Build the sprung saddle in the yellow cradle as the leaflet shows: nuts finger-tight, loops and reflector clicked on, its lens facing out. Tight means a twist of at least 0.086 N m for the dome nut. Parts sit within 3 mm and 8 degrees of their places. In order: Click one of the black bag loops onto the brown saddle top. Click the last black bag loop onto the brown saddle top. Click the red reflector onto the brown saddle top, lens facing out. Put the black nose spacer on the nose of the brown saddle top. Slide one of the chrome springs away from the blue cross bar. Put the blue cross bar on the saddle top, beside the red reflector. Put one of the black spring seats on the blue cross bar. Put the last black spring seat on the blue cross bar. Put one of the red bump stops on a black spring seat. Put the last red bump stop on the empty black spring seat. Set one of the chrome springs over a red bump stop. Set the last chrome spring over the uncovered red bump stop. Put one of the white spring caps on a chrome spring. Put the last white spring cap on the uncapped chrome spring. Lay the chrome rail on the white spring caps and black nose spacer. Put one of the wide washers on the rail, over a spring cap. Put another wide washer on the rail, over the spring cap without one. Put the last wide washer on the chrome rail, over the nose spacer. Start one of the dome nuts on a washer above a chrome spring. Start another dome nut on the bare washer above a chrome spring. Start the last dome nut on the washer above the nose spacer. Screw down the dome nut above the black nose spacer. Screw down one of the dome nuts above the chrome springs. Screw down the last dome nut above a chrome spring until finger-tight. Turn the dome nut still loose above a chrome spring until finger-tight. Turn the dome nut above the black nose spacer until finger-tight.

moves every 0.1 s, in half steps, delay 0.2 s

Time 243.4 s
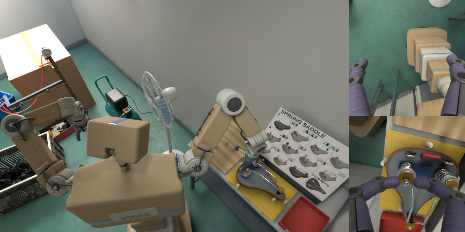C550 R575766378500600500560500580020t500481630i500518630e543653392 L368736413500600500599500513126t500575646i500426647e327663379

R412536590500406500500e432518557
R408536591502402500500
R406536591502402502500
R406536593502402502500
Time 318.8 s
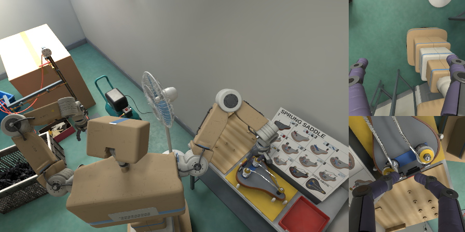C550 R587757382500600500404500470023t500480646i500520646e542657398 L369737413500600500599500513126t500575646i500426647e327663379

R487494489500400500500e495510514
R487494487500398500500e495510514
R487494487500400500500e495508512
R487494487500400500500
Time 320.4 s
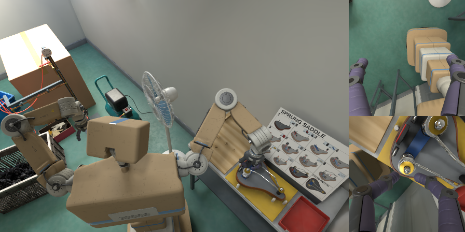C550 R579761375500600499596500471023t500480646i500520646e542666406 L369736413500600500599500513126t500575646i500426647e327663379

hold
hold
R500508496500494500500
R500518496500490500500
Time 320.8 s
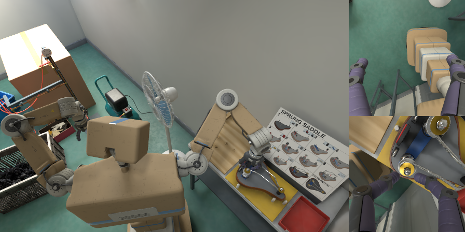C550 R579762375500600500596500471023t500480646i500520646e543667406 L368736413500600500599500513126t500575646i500426647e327663379

R500522498500492498500
R498518498
R498508496
R498500498t500505500i500496500
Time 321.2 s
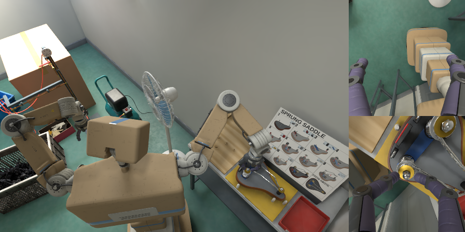C550 R579766375500600500597500476023t500480646i500520646e545669407 L369736413500600500599500513126t500575646i500426647e327663379

hold
Rt500505500
Rt500505500i500496500
Rt500505500i500496500
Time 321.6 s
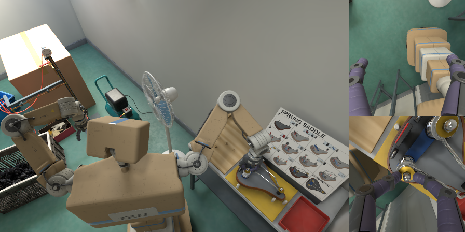C550 R579767375500600500597500476016t500484646i500517646e545670407 L368736413500600500599500513126t500575646i500426647e327663379

Rt500500499i500496501
Rt500502499i500499500
Rt500505498i500495498
Rt500508498i500493497
Ri500493497
R500498496500508500500
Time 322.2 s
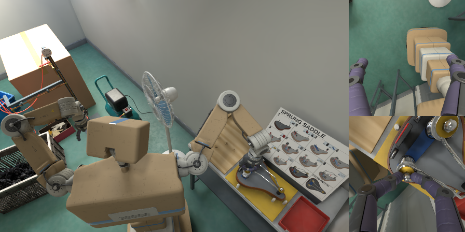C550 R579767375500600500597500476011t500486646i500514647e545670407 L369736413500600500599500513126t500575646i500426647e327663379

R500498496500546500500i500493497
R500498496500588500500
R500498498500608500500
R498498496500614500500e497486492
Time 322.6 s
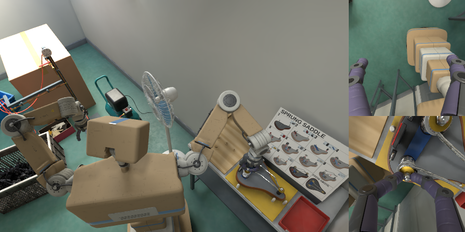C550 R579767375500600500589500455010t500487646i500513646e545670407 L368736413500600500599500513126t500575646i500426647e327663379

R498496496500614500500
R498496496500614500500
R498498498500614500500
R498498498500614498500
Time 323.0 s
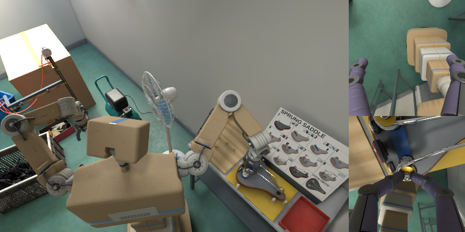C550 R579767375500600500527500404010t500487647i500513646e545668405 L369736413500600500599500513126t500575646i500426647e327663379

R498498496500614498500e496488494
R498498496500612500500
R498498496500614500500
R498498498500612500500
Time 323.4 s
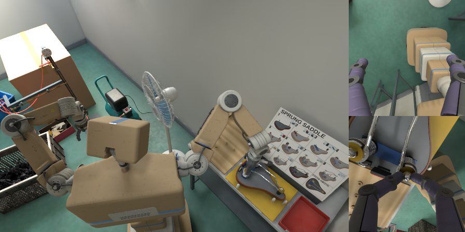C550 R579767375500600500456500410010t500487646i500513646e545666404 L369736413500600500599500513126t500575646i500426647e327663379

R498496498500612500500
R496496498500616500500e495488492
R498498498500614500500
R498498498500612500500
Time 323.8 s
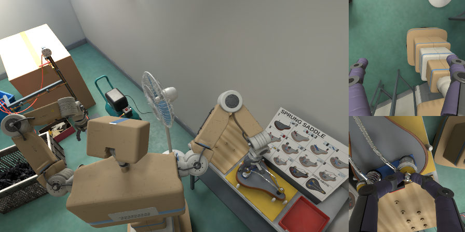C550 R579767374500600500401500483010t500487646i500513646e545664402 L369736413500600500599500513126t500575646i500426647e327663379

R498498498500614500500
R498498498500614500500
R498498500500612500500e499488488
R498498498500614500500
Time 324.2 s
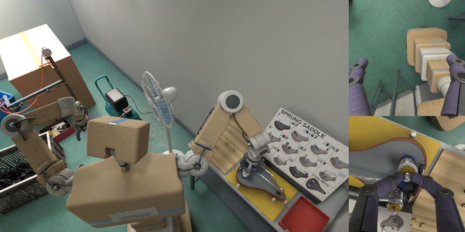C550 R579768374500600500421500561010t500487646i500513646e545662400 L368736413500600500599500513126t500575646i500426647e327663379

R498496498502614500500
R498498500500614500500
R498498500500612500500
R500498498500610500500
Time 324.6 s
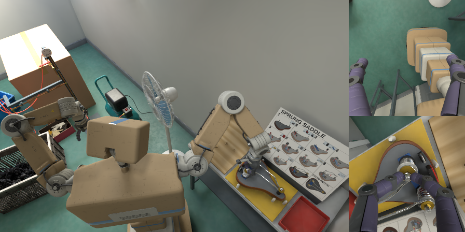C550 R579767374500600500483500598010t500487646i500513646e545660398 L368736413500600500599500513126t500575646i500426647e327663379

R500498498500614500500
R500498498500606498500e499488488
R500496498500566498500
R500496498502526500500
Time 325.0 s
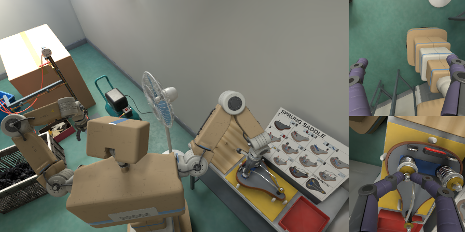C550 R579768374499600499568501573010t500487646i500513646e545659396 L368736413500600500599500513126t500575646i500426647e327663379

R500498498
hold
R500498498500500498500t500505498i500495498
Rt500502499i500498499
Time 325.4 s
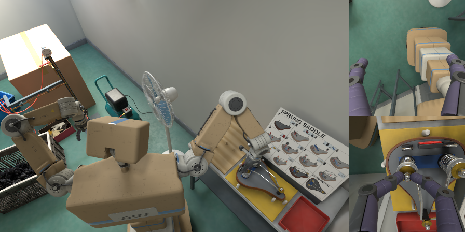C550 R579768375499600500582500558010t500487647i500513646e546657395 L368736413500600500599500513126t500575646i500426647e327663379

R500498498500500500500t500499500i500501500
Rt500497500i500503500
Rt500495500i500505500
Rt500494499i500506500
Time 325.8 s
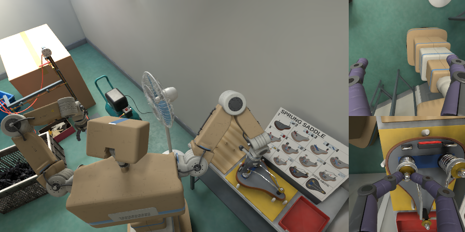C550 R579768375500600500582500558012t500485647i500514646e546657395 L368737413500600500599500513126t500575646i500426647e327663379

R498496498t500496499i500503500
Rt500499500
R498496498500492500500
R498496498500452500500
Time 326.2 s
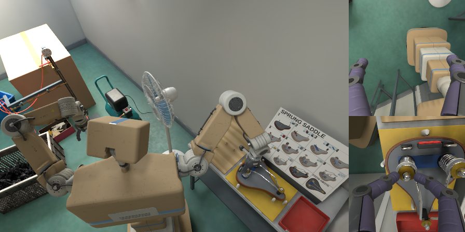C550 R579768375500600500582500558023t500480646i500519646e546657395 L369736413500600500599500513126t500575646i500426647e327663379

R498496498500408500500i500500501
R498496496500386500500
R498496498500384500500
R498496496500382500500
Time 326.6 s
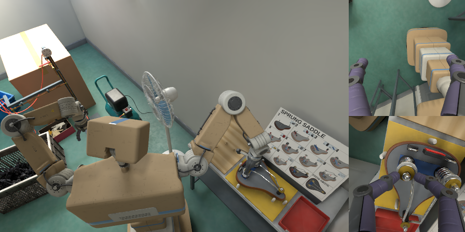C550 R579767375500600500548500588022t500480646i500519647e545658396 L369736413500600500599500513126t500575646i500426647e327663379

R498496498500380500500e499506508
R498498498500380500500
R498498498500382500500
R498498496500380500500
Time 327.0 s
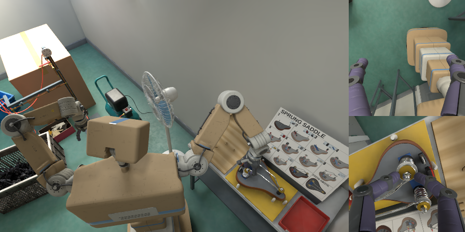C550 R579767375500600500465500594022t500480646i500519647e545660399 L369736413500600500599500513126t500575646i500426647e327663379

R498496498500380502500
R500496498500384502500
R500496496502384500500e498506506
R498498496502382500500
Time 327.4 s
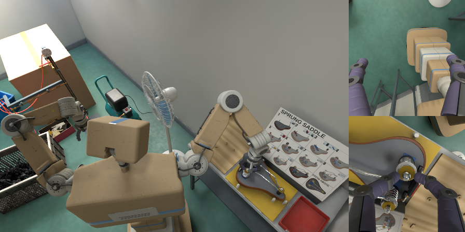C550 R579767375500600500405500532022t500480646i500519647e545662401 L369736413500600500599500513126t500575646i500426647e327663379

R498498496500382500500
R498496498500380500500
R498496498502382500500e498506506
R498498496502382500500
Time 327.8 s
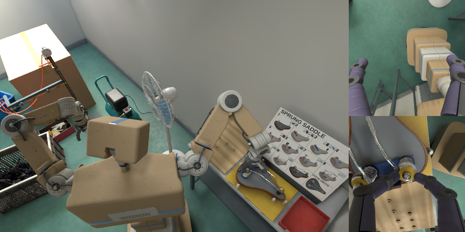C550 R579767374500600500414500449022t500480646i500519647e545665403 L368736413500600500599500513126t500575646i500426647e327663379

R500498496500384500500
R500496498500380500500
R498496498500382500500e498506506
R498498498502380500500
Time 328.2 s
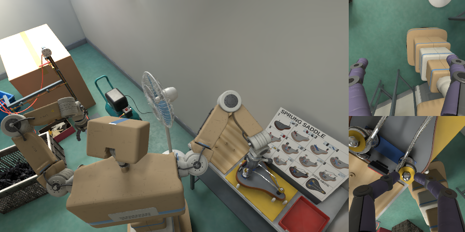C550 R579767374500600500484500401022t500480646i500519647e545667404 L369736413500600500599500513126t500575646i500426647e327663379

R498498498502380500500
R500496496500380500500
R498496498500390500500t500506500i500494500
R498498498500432500500
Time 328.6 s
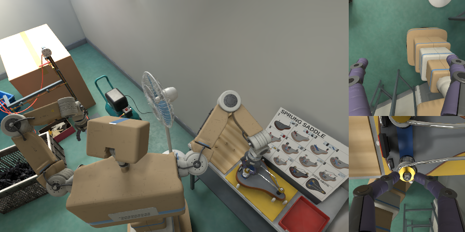C550 R579767374500600500566500425022t500480646i500519647e545669406 L369736413500600500599500513126t500575646i500426647e327663379

R498500498500474500500t500506500i500494500
Rt500506500i500494500
R498498496502508500500t500502499i500497499
R498498496502546500500t500505498i500493497
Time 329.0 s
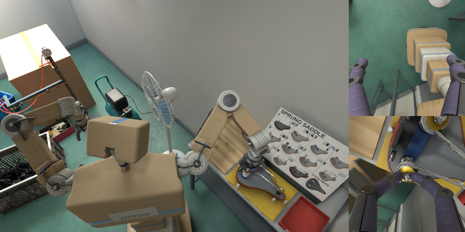C550 R579768375500600499591500458012t500486647i500514647e545670407 L368736413500600500599500513126t500575646i500426647e327663379

R500498498500586500500t500506497i500490496e497488492
R500498498500606500500t500507497
R498498496500608500500
R498498496500610500500
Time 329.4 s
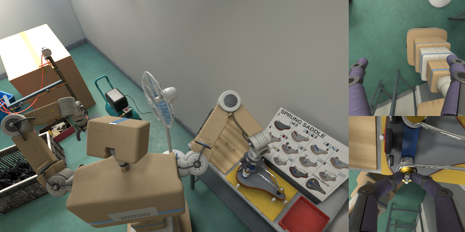C550 R579768375500600500565500424010t500487646i500513647e545669406 L369737413500600500599500513126t500575646i500426647e327663379

R498498498500610500500
R498498498500612500500
R498498498500608500500e496488494
R498498498500610500500
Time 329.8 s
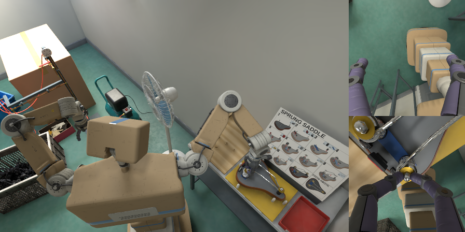C550 R579768375500600500490500400009t500487646i500513647e545667404 L369736413500600500599500513126t500575646i500426647e327663379

R498498498500610500500
R498498498500610500500
R498498498500612500500
R498498498500612500500e498488494
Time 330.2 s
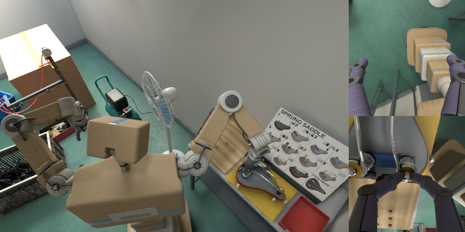C550 R579768375500600500422500438009t500487646i500513647e545665403 L369736413500600500599500513126t500575646i500426647e327663379

R498498498500612500500
R498498498500612500500
R498498498500612500500
R498498498500612500500e497490492
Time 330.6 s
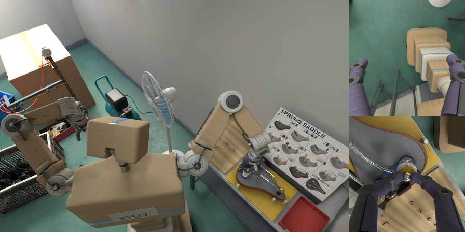C550 R579768374500600500401500514009t500487646i500513647e545663401 L369736413500600500599500513126t500575646i500426647e327663379

R498498498500610500500
R498498498500610500500
R498498498500608500500
R498498498500610500500e499490490
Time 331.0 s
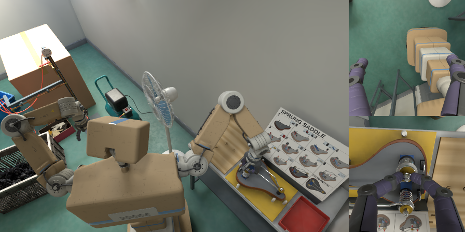C550 R579768375500600500443500582009t500486646i500513647e545661399 L368736413500600500599500513126t500575646i500426647e327663379

R500498498500612500500
R500498498500610500500
R498498498500612500500
R498498498500610500500
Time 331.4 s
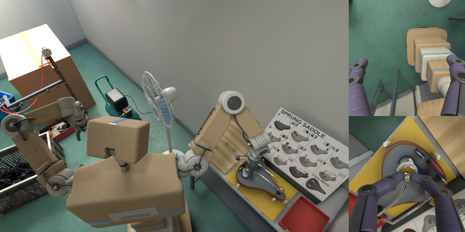C550 R579768375500600500510500600009t500486646i500513647e545660397 L368736413500600500599500513126t500575646i500426647e327663379

R500498498500604500500e501490490
R500498498500566500500
hold
hold
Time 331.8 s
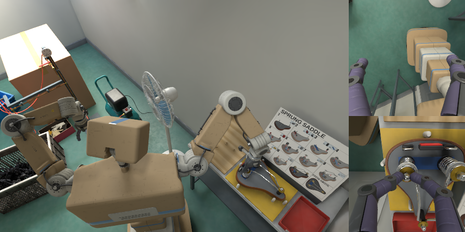C550 R579768375500600500582500557009t500486646i500513647e546658395 L368736413500600500599500513126t500575646i500426647e327663379

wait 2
Rt500504499i500496499
Rt500499500i500499500
Rt500498500i500502500
Rt500496500i500504500
Rt500495500i500507500
Rt500496499i500507500
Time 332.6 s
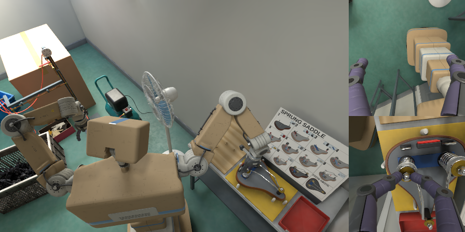C550 R579768375500600500584500554012t500485647i500513647e546658395 L368736413500600500599500513126t500575646i500426647e327663379

Ri500507500
Ri500502500
R498496496500474500500i500499500
R498494496500428500500
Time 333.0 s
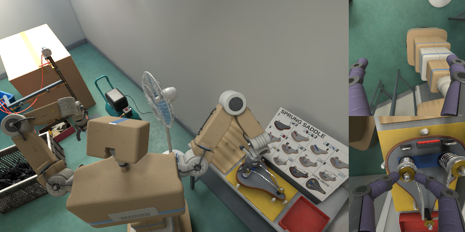C550 R579768375500600500584500554024t500480646i500521646e546658395 L369736413500600500599500513126t500575646i500426647e327663379

R498494498500396500500t500501500
R498496498500386500500
R500496498500382500500e497506508
R498496498502380500500
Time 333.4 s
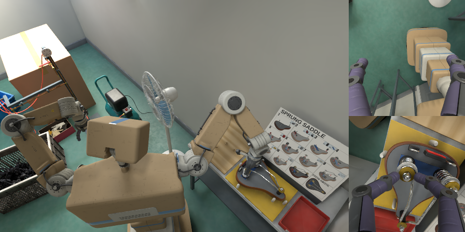C550 R579768375500600500552500585023t500480646i500519646e545659397 L369736413500600500599500513126t500575646i500426647e327663379

R498496498502380500500
R498498496500380500500
R498498498500382500500
R498498498500382500500
